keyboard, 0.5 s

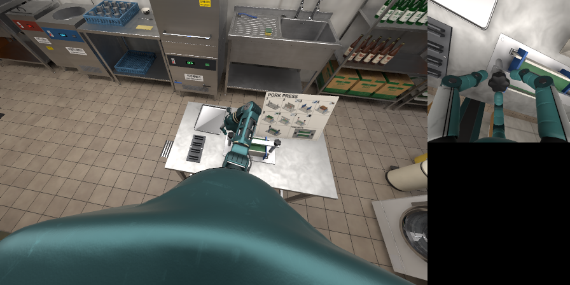R 103 721 451, 0 100 -1, 96 0 -29, 48, tips 0 -32 152, 28 16 153, -28 16 152. Base. Camera 865, 0 88 48, 100 0 0

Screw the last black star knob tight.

> a1 r1 w1 q16
